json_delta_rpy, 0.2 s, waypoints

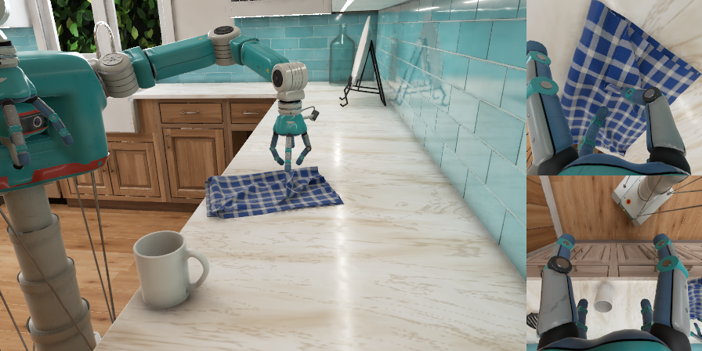R 419 1 233, 0 0 -100, 0 100 0, 126, tips 0 -73 123, 72 0 123, 0 72 123, -72 0 123. L 399 583 73, -1 0 -100, 68 74 0, 29, tips 0 21 123, 96 0 108, 0 -21 123, -96 0 108. Camera 1141 -23 401, -77 53 -36, 58 81 -3

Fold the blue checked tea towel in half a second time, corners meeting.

{"right": {"position": {"x": 0.1, "y": 0.1, "z": 0.1}, "rotation": {"roll": 0.0, "pitch": -0.1, "yaw": 0.0}}, "left": {"position": {"x": -1.2, "y": 1.1, "z": -15.4}, "rotation": {"roll": 0.0, "pitch": 0.0, "yaw": 5.0}, "thumb": {"thumb_x": 0.0, "thumb_y": 0.1, "thumb_z": 0.0}, "index": {"index_x": -0.1, "index_y": 0.0, "index_z": 0.1}, "middle": {"middle_x": 0.0, "middle_y": -0.3, "middle_z": 0.1}, "ring": {"ring_x": -0.1, "ring_y": 0.0, "ring_z": -0.1}}}
